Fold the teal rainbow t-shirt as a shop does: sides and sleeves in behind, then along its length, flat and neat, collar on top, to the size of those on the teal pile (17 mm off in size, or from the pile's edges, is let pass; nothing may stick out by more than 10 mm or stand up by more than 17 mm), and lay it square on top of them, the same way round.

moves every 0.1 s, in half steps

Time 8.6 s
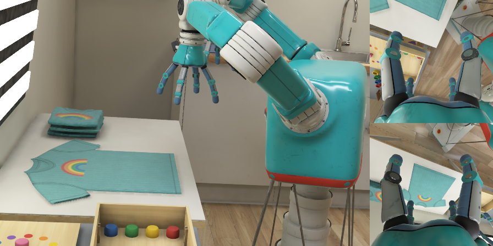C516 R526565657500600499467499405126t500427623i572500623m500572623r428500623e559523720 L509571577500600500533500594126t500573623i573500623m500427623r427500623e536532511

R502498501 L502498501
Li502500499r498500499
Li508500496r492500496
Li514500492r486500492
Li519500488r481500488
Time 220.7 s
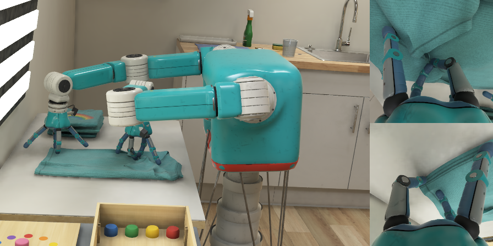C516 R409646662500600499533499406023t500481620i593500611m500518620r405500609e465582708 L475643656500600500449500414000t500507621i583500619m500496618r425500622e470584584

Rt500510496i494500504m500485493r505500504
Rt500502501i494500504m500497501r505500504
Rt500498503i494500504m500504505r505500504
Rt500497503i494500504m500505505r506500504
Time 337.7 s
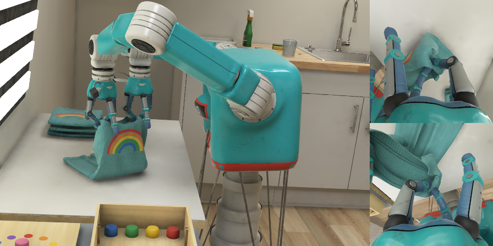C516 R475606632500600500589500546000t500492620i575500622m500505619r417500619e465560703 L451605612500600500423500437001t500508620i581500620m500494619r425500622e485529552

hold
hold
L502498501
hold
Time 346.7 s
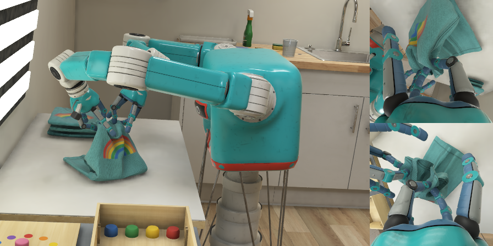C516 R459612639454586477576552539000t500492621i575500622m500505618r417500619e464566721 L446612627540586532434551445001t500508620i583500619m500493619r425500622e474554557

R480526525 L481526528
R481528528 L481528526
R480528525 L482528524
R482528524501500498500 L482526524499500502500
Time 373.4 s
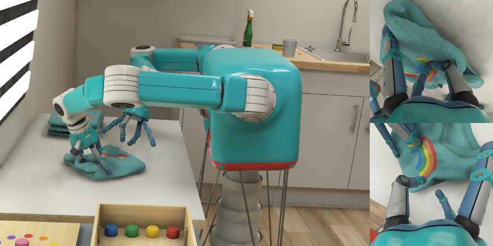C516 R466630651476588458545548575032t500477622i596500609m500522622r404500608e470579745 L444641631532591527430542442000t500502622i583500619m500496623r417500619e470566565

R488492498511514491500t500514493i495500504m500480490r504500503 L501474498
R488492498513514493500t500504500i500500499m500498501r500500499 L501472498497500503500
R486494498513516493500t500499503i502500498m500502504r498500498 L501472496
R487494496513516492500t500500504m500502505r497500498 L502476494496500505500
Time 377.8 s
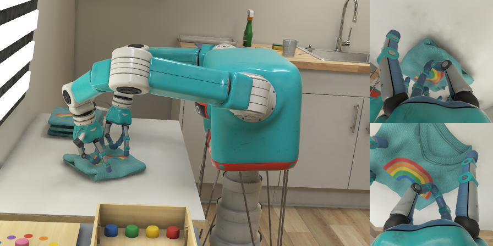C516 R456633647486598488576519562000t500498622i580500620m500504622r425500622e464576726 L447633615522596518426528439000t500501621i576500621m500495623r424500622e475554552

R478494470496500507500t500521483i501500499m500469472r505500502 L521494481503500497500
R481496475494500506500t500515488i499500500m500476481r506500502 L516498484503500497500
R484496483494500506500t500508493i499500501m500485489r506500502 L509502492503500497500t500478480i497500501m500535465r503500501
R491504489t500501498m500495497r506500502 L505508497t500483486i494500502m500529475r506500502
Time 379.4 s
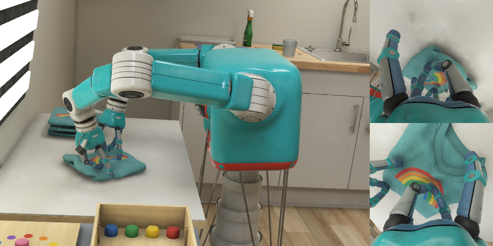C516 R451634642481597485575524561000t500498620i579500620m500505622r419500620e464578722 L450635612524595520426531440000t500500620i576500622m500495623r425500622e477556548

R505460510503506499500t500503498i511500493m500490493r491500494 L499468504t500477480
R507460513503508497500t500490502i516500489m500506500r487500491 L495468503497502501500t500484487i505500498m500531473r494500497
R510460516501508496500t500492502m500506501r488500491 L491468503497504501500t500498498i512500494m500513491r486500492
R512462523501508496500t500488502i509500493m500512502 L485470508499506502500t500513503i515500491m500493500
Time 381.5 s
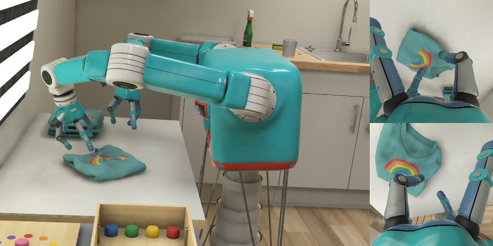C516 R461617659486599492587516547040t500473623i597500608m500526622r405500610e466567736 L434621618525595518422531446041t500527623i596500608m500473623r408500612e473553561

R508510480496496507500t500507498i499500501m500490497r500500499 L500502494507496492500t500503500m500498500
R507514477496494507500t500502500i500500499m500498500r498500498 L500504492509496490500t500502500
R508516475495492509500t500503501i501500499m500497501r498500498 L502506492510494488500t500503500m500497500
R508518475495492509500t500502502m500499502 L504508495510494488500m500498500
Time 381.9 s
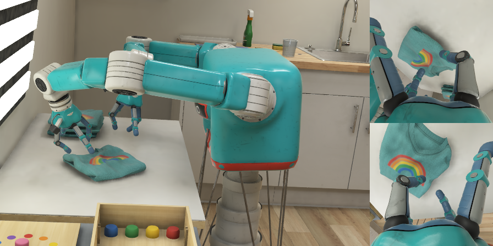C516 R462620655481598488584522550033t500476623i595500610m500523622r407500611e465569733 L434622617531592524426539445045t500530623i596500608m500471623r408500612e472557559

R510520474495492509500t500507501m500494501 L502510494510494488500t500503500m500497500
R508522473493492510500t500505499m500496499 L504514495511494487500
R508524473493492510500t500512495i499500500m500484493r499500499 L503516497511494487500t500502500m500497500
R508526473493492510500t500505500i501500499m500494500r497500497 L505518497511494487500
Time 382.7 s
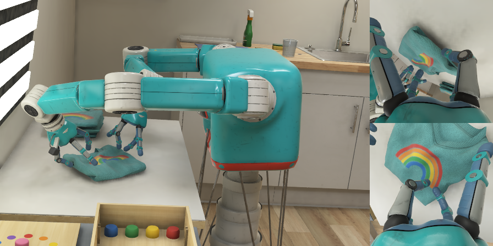C516 R465633642469592476572539557009t500489623i593500611m500512623r407500611e464578725 L435631616544580540440560447055t500534623i596500608m500466623r408500612e472569558

R504526480494494506500t500505500m500495500 L507522504
R504528489t500506500m500495500 L507520504
R503530497t500505500m500495500 L507518504
R502530501499500502500t500505500m500494500
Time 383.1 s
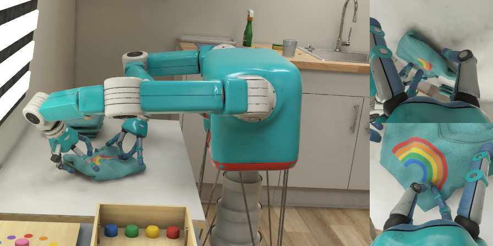C516 R465639640468591474570542557000t500495624i594500611m500507624r407500612e465583724 L436635617544580540441560446055t500534623i596500608m500466623r408500612e472572558

R500526500t500506500m500493502 L504502501
R502514501t500506499m500492501 L507498504
R502506501t500510494i502500498m500485493r497500497 L512498508
Rt500525483i499500500m500468478r499500499 L515496513
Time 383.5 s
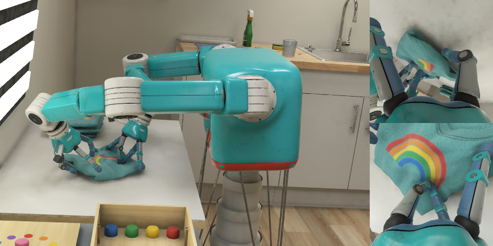C516 R465642640467590473570543557000t500493626i593500611m500501626r408500612e465585724 L438636618544580540441560446055t500534623i596500608m500466623r408500612e472572557

Rt500534472i497500502m500457460r502500501 L519496514
Rt500536470i496500503m500456456r504500503 L520496517
Ri496500503m500456455r504500503 L522498517
Rr502500502 L524498518
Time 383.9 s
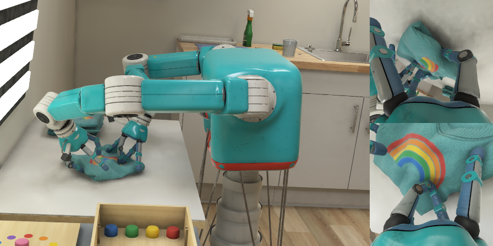C516 R465642640467590473570543557000t500494626i586500617m500500625r414500617e465585724 L443636622544580540441560446055t500534623i596500608m500466623r408500612e472570556

Ri499500501 L524496518
Rr501500500 L522496517
L520496517
Rr502500501 L517496514
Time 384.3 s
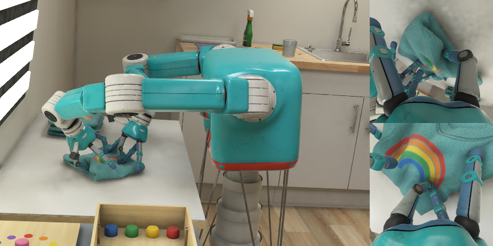C516 R465642640467590473570543557000t500494626i585500617m500500625r416500618e465585724 L447635625544580540441560446055t500535623i596500608m500466623r408500612e472569556

Ri499500500r505500503 L513494511
Rr506500503 L504492501
Rr504500502 L494490494
Ri496500502r503500501 L487490489
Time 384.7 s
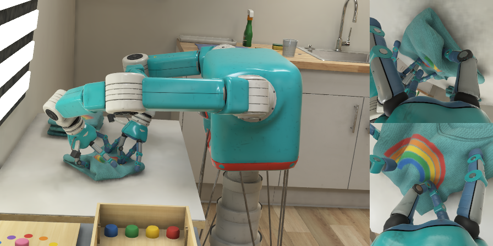C516 R465642640467590473570543557000t500494626i584500618m500500625r421500620e465585724 L447634626544580540441560446055t500535623i596500608m500466623r408500612e472569555

Ri494500503r503500501 L483490486
Ri494500503r503500501 L481492481
Ri495500502 L477496480
Ri496500502 L477496480
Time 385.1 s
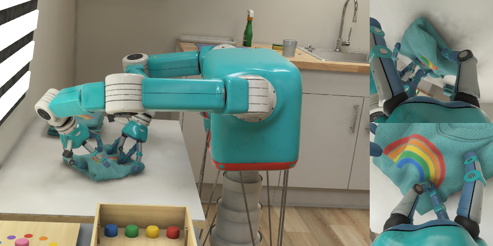C516 R465642640467590473570543557000t500494626i578500621m500500625r424500621e465585724 L443633622544580540441560446055t500535623i596500608m500466623r408500612e472569556

L479492481
L481490481
L483490486
L485490489
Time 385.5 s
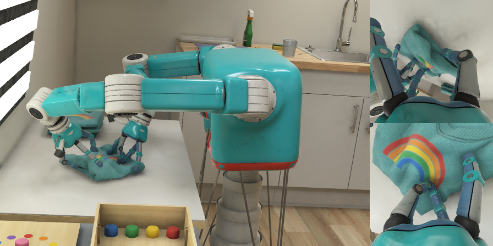C516 R465642640467590473570543557000t500494626i576500622m500500625r424500622e465585724 L438632618544580540441560446055t500535623i596500608m500466623r408500612e472569557

L488490490
L494494494
L499496497
hold
hold
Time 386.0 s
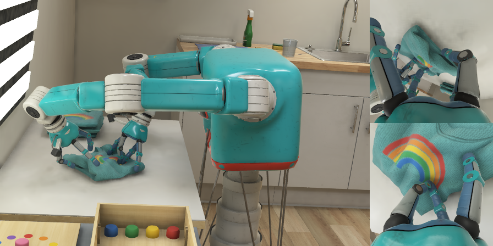C516 R465642640467590473570543557000t500494626i576500622m500500625r424500622e465585724 L436631617544580540441560446055t500535623i596500608m500466623r408500612e472569557

L505492504497500501500t500499500m500501500
L508488507496500505500t500494498i499500501m500508498r497500497
L510486509496502507500t500496500i500500501m500503500r496500497
L512486510494502506500t500492500m500504500
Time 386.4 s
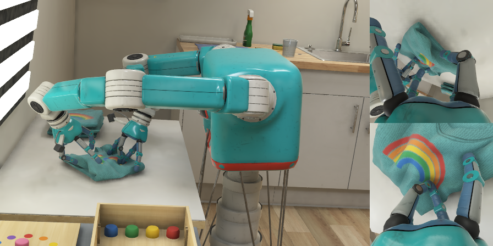C516 R465642640467590473570543557000t500494626i576500622m500500625r424500622e465585724 L438629618542583537438556445046t500530623i597500608m500470623r407500612e472567556

L513486512493502508500t500497501m500503501
L513488512493502510500t500493500m500508500
L513490512491502510500i501500499m500511500
L515490513491502510500t500492500m500512500
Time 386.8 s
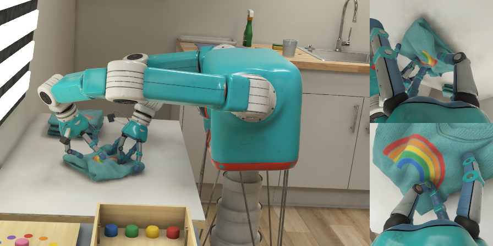C516 R465642640467590473570543557000t500494626i576500622m500500625r424500622e465585724 L441627621536588531433548443031t500523623i595500610m500478623r405500610e473562556

L517492514490502512500t500490500m500510500e500470506
L517494514490502512500t500491497i500500499m500511495r500500499e501470509
L516498516490502512500t500498500i501500499m500503500r498500498
L518502516490502512500t500497501i502500498m500503501r498500498
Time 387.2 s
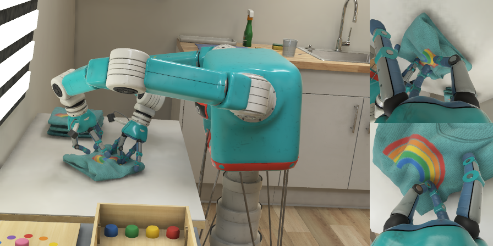C516 R465642640467590473570543557000t500494626i576500622m500500625r424500622e465585724 L443627623529592525429539441012t500514622i593500611m500488621r407500611e473556558

L519508514490502512500
L515512511490502512500t500496500m500504500
L512516508493502510500t500495500m500505500
L507520504493500508500t500495500m500505500
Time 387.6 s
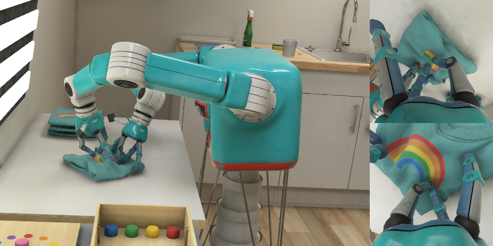C516 R465642640467590473570543557000t500494626i576500622m500500625r424500622e465585724 L447630626522596518426528439007t500511623i594500611m500490623r406500611e473553560

L502526501t500495500m500505500
L498530499t500495500m500506500
L497532497t500497499m500505498
L497528495t500487492i501500499m500519488r499500499
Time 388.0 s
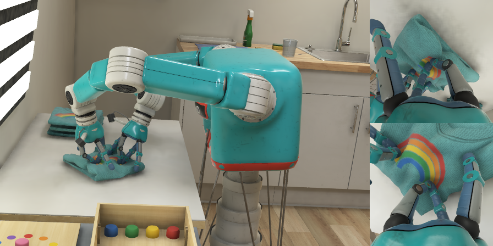C516 R465642640467590473570543557000t500494626i576500622m500500625r424500622e465585724 L446638626520597516425526439000t500505623i594500611m500495623r406500611e472556561

L497522495t500477483i498500501m500531473r502500501
L495518496t500472475i496500503m500538460r504500503
L497510497t500473477i495500504m500537461r505500504
R500500500 L501500498i497500502r503500502
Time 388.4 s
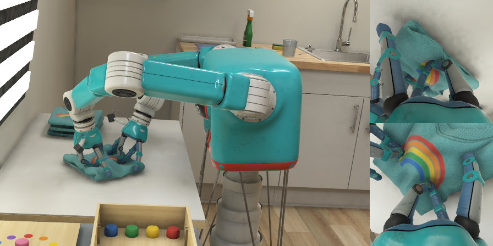C516 R465642640467590473570543557000t500494626i576500622m500500625r424500622e465585724 L445641625520597517425526439000t500502621i588500616m500496623r412500616e472559562

R500488500 L503488499i498500501r502500501
R500474500 L502478501r502500501
R502464501t500535470 L500472500i496500502r504500502
R502460501 L500468500i495500503r505500503
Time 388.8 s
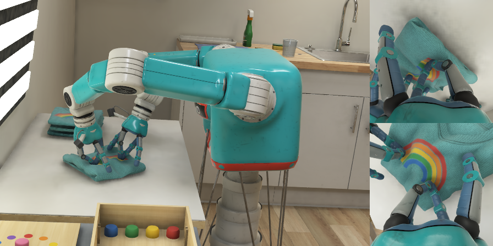C516 R465638640467591473570542557000t500495626i576500622m500501626r424500622e465582724 L445638625520597517425526439000t500502621i585500617m500496623r416500617e472557561

R502460501501502498500 L498466499i494500503r505500503
R502462501501504496500t500533472m500456456 L498466499499502502500t500475478r504500502
R501462503504506493500t500526479i505500497m500465469r495500498 L498466499499506502500t500481485i502500499m500530473r498500499
R500462506507508492500t500513491i512500494m500483487r486500492 L496468501497508503500t500495496i511500493m500512491r490500493
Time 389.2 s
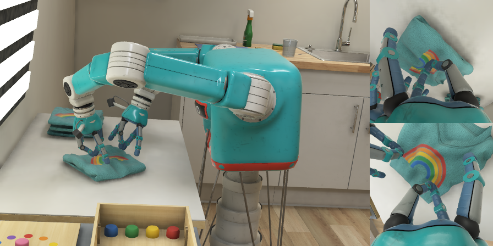C516 R465629640470592477574538556000t500496625i578500621m500502626r422500621e464577723 L444630625519597515423525441000t500503622i581500619m500496623r419500619e473553560

R499464510507510490500t500493498i515500491m500507496r484500491 L492468500496510505500t500509501i516500489m500493499r486500490
R498464514505512489500t500499499i514500490m500503497r486500491 L492468500496510505500t500506501i511500492m500495500r487500490
R499466516505512489500t500492499i509500492m500511498r491500493 L488470498497510503500t500511501i508500494m500488501r492500494
R498468520507510490500t500499500i508500493m500505500 L486472498497510503500t500505501m500493502
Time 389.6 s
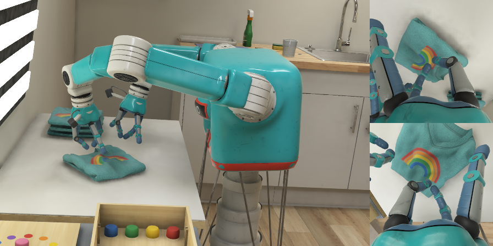C516 R465622644476596483581529551005t500490623i591500613m500508623r406500611e464572723 L442624624517598512418521446011t500513623i595500609m500489622r405500609e473549562

R497472524507510490500t500491500m500511501r497500498 L486474498496510505500t500509501m500490501
R498474527505510491500t500497500i506500495m500505501r497500497 L485476500498508506500t500504500m500495500
R497478529505510491500t500489500i503500497m500511500r498500498 L484478499499508504500t500507500m500492500
R497482529505510491500t500498500m500503500 L484482497497508503500t500503500m500496500
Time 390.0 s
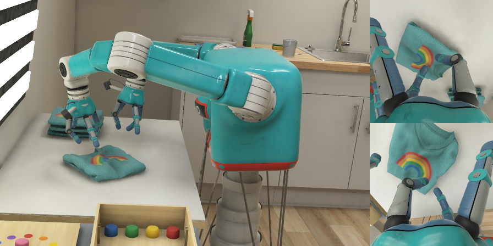C516 R464618649481598488586522546018t500484623i596500609m500515623r404500609e464568727 L438620624515598509415517451023t500519623i596500608m500482623r404500609e473548564

R495488528507508492500t500491500m500510500 L484486497497508503500t500506500m500493500
R498492527506508494500t500497500m500504500 L484488497499508504500t500504500m500496500
R499494523504506495500t500493500m500508500 L486490498499506504500t500505500m500495500
R498494520504506495500m500505500 L488492498497504503500
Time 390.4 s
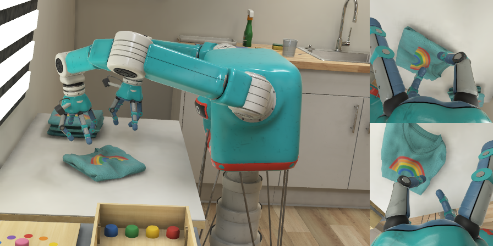C516 R463616656486599494590515541035t500476624i596500608m500524623r404500609e465567730 L434617623513599507412514456036t500525623i596500608m500475623r404500609e473547565

R500496513 L496494501
L500496500
hold
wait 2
B494500500
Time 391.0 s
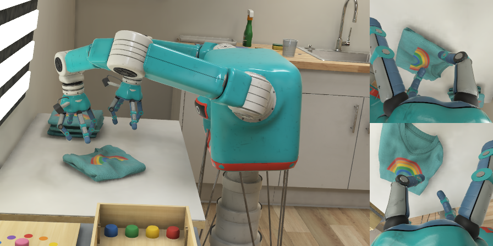C516 R463616657487599495590514541040t500474624i596500608m500526623r404500609e465567731 L434617623512599506411514456039t500526623i596500608m500474623r404500609e473547566

B482500500
B470500500
B459500500
B450500500
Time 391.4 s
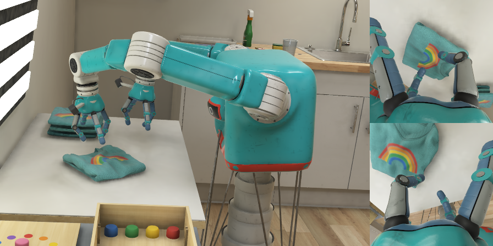C516 R473616657487599495590514541040t500474624i596500608m500526623r404500609e478567732 L444617624512599506411514456039t500526623i596500608m500474623r404500609e486547567

B443500500
B440500500
B438500501
B440500501
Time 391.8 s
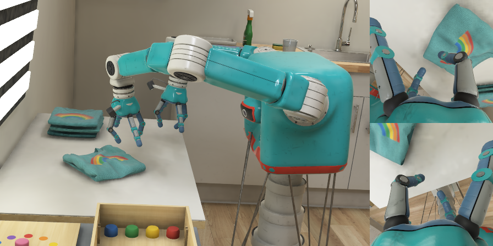C516 R501616658487599495590514541040t500474624i596500608m500526623r404500609e503567733 L472617625512599506411514456039t500526623i596500608m500474623r404500609e512547568

R500498500 B444500501
B452500501
B462500501
B474500501
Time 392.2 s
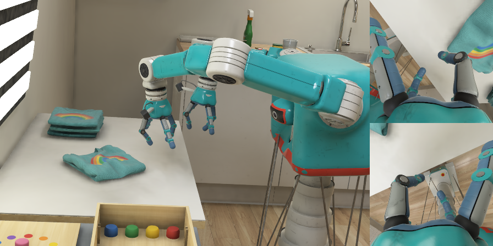C516 R521616659487599495590514541040t500474624i596500608m500526623r404500609e524567734 L492617625512599506411513456039t500526623i596500608m500474623r404500609e533547569

B487500501
B496500498
B499500493
B500500485
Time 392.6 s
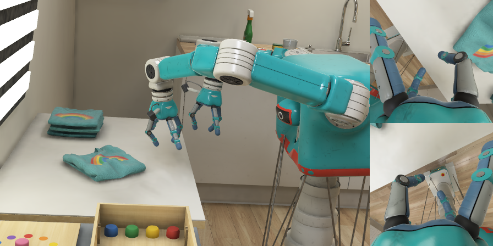C516 R526616659487599495590514541040t500474624i596500608m500526623r404500609e528567734 L496617626512599506411514456039t500526623i596500608m500474623r404500609e536547569

B501500477
L501496503 B501499470
B501498463
R501498503 B501497459
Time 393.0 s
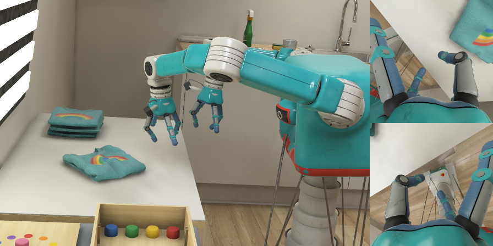C516 R527616666487599496594514533040t500474624i596500608m500526623r404500609e535567740 L495617636513599505408514464039t500526623i596500608m500474623r404500609e529547576

L502498501 B501495454
B500493450
L502498501500502500500 B500491445
L502496501 B500489439
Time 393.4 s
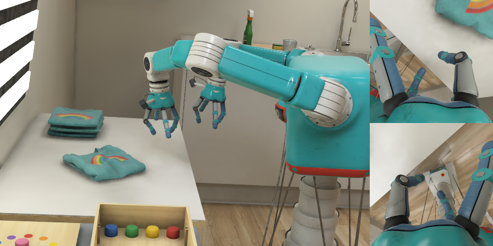C516 R530616679486599498597514518040t500474624i596500608m500526623r404500609e550567751 L494617654513599503403514479039t500526623i596500608m500474623r404500609e518547589

B501487435
B501485430
R501498503 B502482429
B503480425
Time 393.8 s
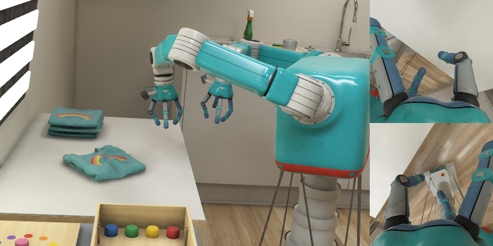C516 R538616695486599501599514497040t500474624i596500608m500526623r404500609e573567762 L497617678514599500401514501039t500526623i596500608m500474623r404500609e507547610

L501498503 B504477426
B504474429
B504471429
B504468431
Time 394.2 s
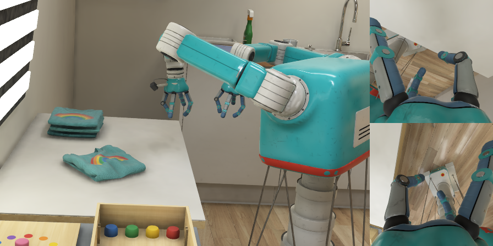C516 R551616714487599504595514471040t500474624i596500608m500526623r404500609e602567769 L507617708513599496404514526039t500526623i596500608m500474623r404500609e499547639

B504465433
B503462437
B503458442
B502455439
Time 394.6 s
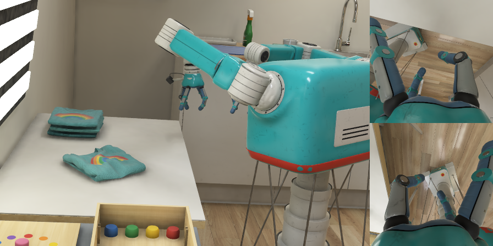C516 R566616728488599508584514448040t500474624i596500608m500526623r404500609e629567768 L522617734512599493414514549039t500526623i596500608m500474623r404500609e497547669

B502453442
B502449447
B502446452
B501443456
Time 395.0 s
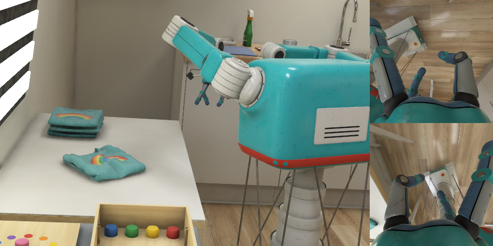C516 R583616738490599510570514430040t500474624i596500608m500526623r404500609e653567763 L541617754510599490428514568039t500526623i596500608m500474623r404500609e502547697

B501441459
B501438465
R500498500 B500436470
B499433475
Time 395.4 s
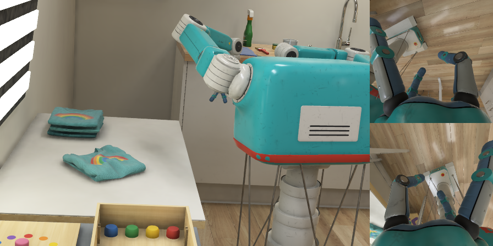C516 R597616744492599512556514419040t500474624i596500608m500526623r404500609e670567756 L558617767508599489441514580039t500526623i596500608m500474623r404500609e510547718

B498431480
B498429486
B498427492
B497426498
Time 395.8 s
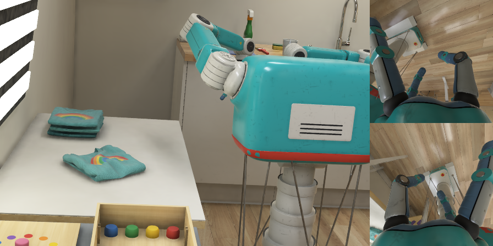C516 R605616747494599512547514413040t500474624i596500608m500526623r404500609e680567750 L570617774507599488450514586039t500526623i596500608m500474623r404500609e516547730

B496425505
L497496495 B495425504
L497496497501498498500
hold
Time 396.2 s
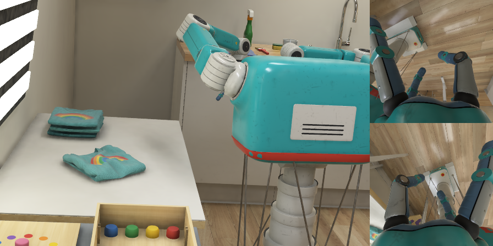C516 R602616746493599512551514415040t500474624i596500608m500526623r404500609e677567752 L565617771508599488447514583039t500526623i596500608m500474623r404500609e513547726

R504498501
hold
R496498499
L495496494
